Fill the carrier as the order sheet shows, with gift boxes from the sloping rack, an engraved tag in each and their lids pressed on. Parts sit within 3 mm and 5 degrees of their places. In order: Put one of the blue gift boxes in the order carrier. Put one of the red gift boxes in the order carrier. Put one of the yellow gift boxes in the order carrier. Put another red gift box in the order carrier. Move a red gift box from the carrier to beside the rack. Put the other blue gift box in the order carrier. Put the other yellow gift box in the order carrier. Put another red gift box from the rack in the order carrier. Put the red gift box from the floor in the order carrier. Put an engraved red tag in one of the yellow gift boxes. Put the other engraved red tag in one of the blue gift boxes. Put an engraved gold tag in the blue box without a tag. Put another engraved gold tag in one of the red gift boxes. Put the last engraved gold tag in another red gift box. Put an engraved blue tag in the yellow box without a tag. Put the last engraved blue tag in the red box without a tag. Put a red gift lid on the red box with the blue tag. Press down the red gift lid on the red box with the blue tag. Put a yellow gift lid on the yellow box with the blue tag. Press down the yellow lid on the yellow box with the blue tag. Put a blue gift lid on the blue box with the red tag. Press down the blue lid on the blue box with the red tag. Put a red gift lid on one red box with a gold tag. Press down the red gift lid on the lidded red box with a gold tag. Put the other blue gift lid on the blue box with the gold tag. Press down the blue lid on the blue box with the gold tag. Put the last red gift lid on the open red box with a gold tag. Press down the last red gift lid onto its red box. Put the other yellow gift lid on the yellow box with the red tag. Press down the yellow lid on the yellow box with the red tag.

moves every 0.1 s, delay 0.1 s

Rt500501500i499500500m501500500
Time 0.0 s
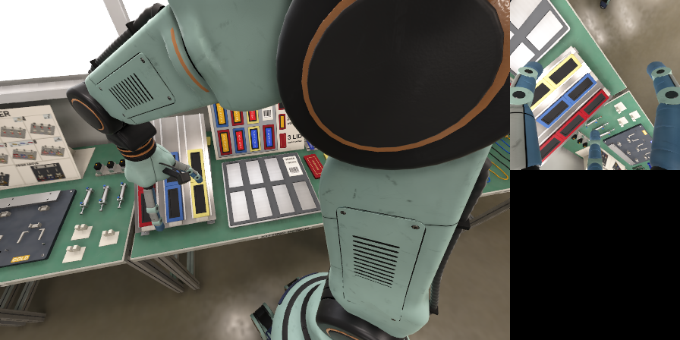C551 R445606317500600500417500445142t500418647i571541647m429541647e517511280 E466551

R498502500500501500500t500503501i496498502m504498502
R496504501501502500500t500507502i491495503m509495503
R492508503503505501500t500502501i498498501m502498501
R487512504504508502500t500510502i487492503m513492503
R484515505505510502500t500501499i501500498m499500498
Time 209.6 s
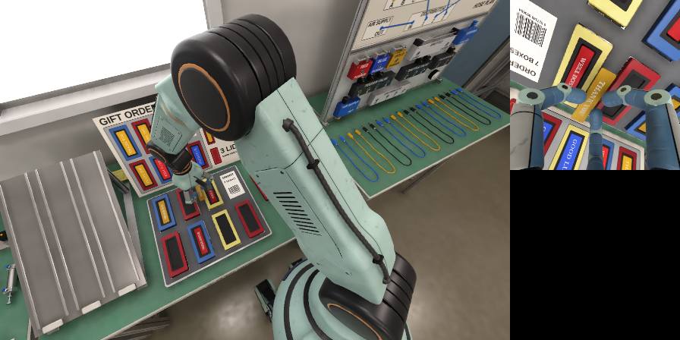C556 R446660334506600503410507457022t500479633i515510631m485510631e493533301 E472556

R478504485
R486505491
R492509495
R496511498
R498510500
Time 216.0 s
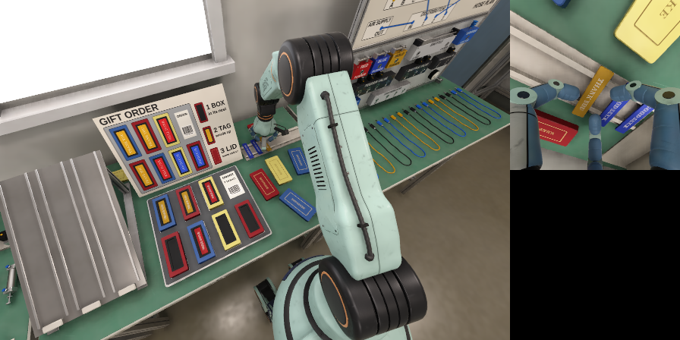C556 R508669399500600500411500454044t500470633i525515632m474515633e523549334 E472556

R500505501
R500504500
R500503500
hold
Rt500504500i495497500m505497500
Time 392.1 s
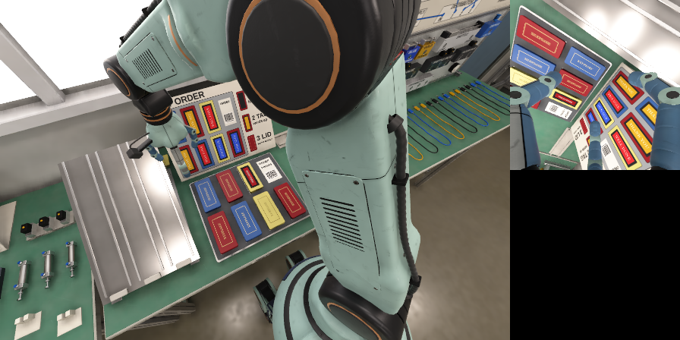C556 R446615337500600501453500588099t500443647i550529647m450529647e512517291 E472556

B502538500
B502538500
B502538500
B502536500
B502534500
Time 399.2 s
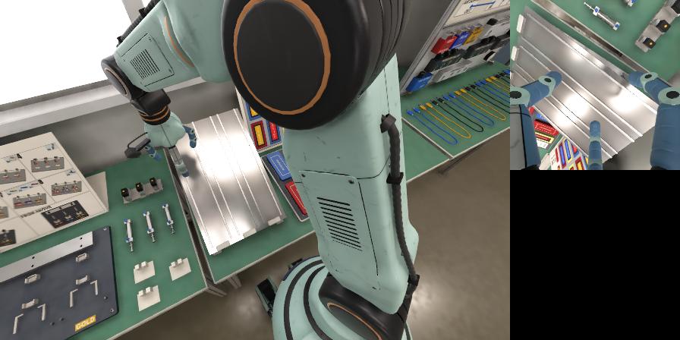C556 R444615338500600501453499588099t500442647i550529647m450529647e509518290 E472556

R474499506502501501500
R469500508502500501500
R465500509503501502500
R463499509504501502500
R462498510504501502500
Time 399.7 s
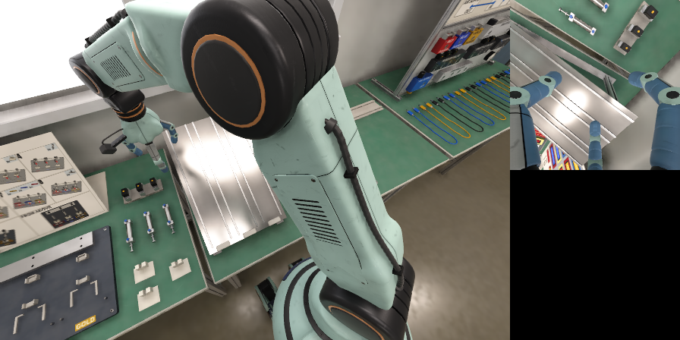C556 R428614342498600505455495589099t500442647i550529647m450529647e500524293 E472556

R461499511503501503500
R461501512503501503500
R464505513504501502500
R470509514504501502500
R476512516504500503500
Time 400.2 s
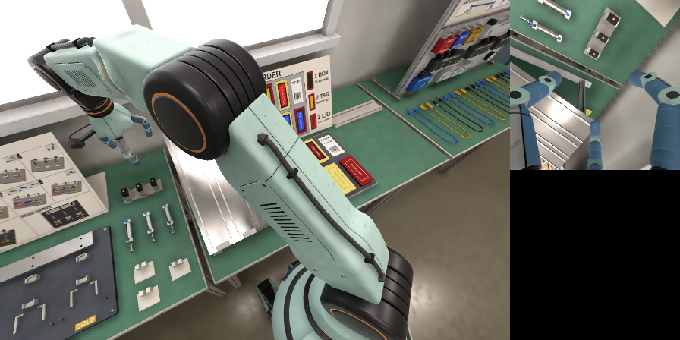C556 R407615349495599511456488589099t500442647i550529647m450529647e486537298 E472556

R482516518504500503500
R485519519504500503500
R488521519504500502500
R491522518504500502500
R493522517504500502500
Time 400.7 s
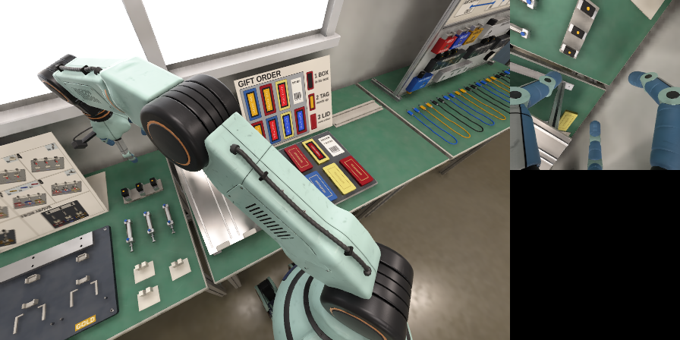C556 R399625359492598518457480588099t500442647i550529647m450529647e478550302 E472556

R494522517503500502500
R494522518503500502500
R494522518504500502500
R493521518504500502500
R493522518504500502500
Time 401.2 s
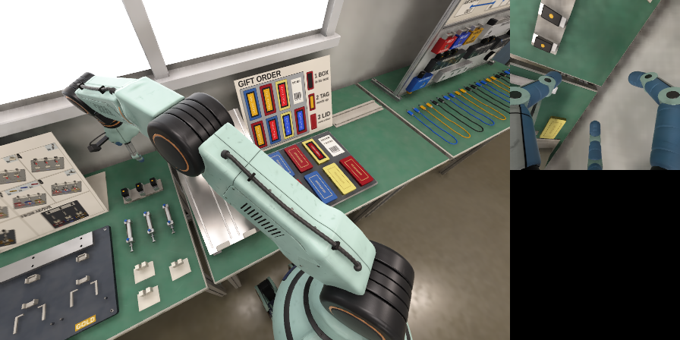C556 R395637369489596524458474587099t500442647i550529647m450529647e474560307 E472556

R495522517503500502500
R497522517503500502500
R501518516
R504515514
R507513512499500500500
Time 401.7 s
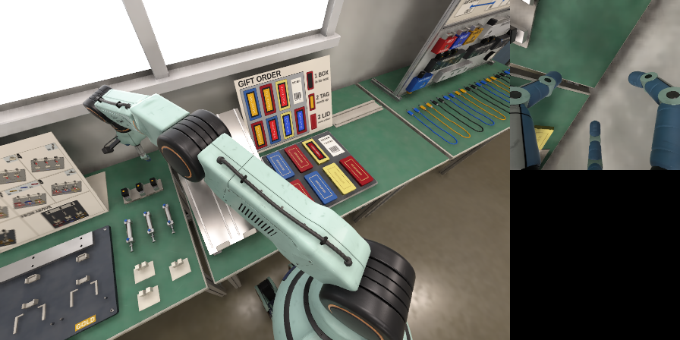C556 R394648378486595528459469586099t500442647i550529647m450529647e472571311 E472556

R509510511498500499500
R508508508
R504504505
R502502502
hold
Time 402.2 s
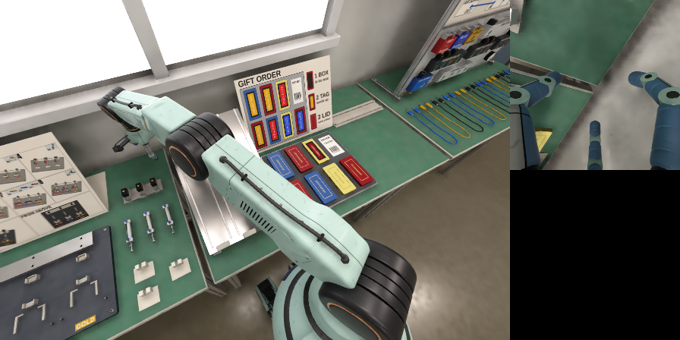C556 R397652382487596526459471586099t500442647i550529647m450529647e473576314 E472556

hold
hold
R502501501499500500500
R505502503
R509504507499500499500
R513506510
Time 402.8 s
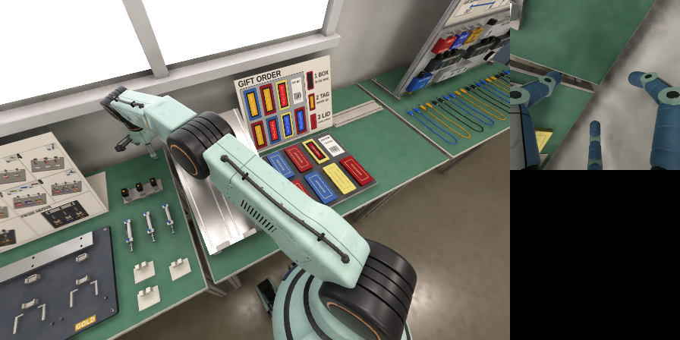C556 R399653383487596525458472586099t500442647i550529647m450529647e474576315 E472556

R515508510
R516507510499500500500
R518506510499500499500
R518505510499500499500
R519503510499500500500
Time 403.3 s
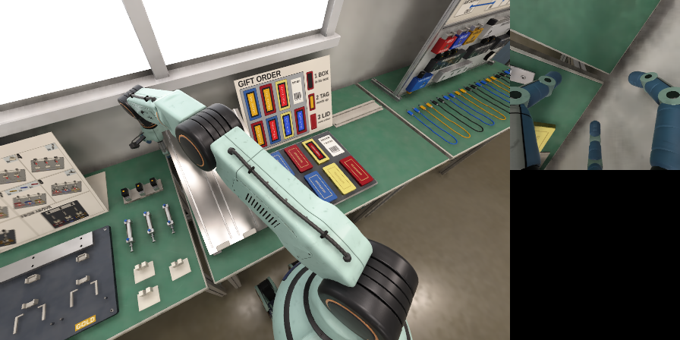C556 R407657389489597524458474587099t500442647i550529647m450529647e477574318 E472556

R522502511499500500500
R522502510499500499500
R522502510499501499500
R522502510
R523502510499500500500
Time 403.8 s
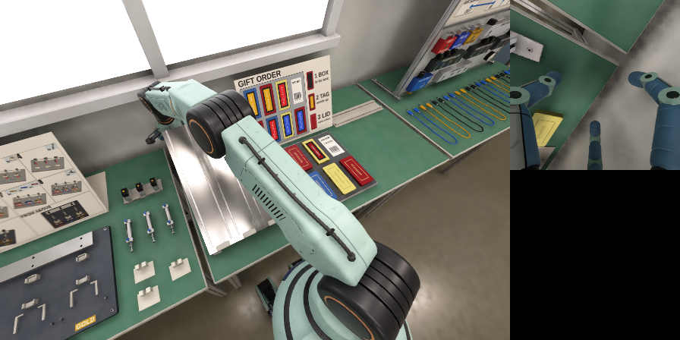C556 R419658394490597522458476588099t500442647i550529647m450529647e483569322 E472556

R522501511498500500500
R522501511
R523502510499500499500
R524502510
R523502510499501499500
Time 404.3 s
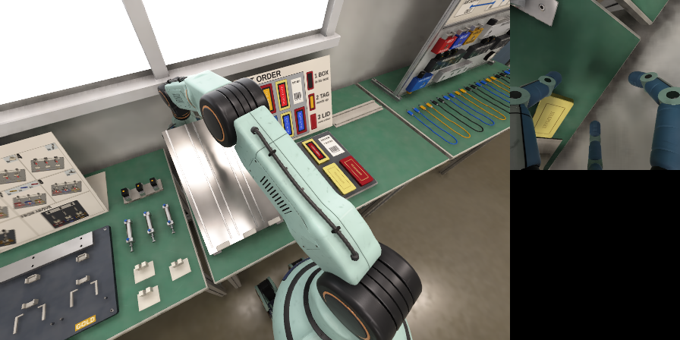C556 R432659400490597520458478588099t500442647i550529647m450529647e489565325 E472556

R522502510
R519503508
R517504507499500500500
R516504506498500499500
R515503506498501499500
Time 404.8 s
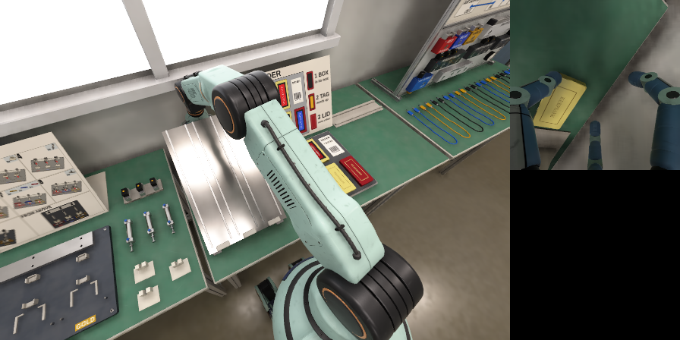C556 R443661405491598518459480589099t500442647i550529647m450529647e494563328 E472556

R514503505498501499500
R514503504498500499500
R514504504498500499500
R514504504498501499500
R515504505498501499500
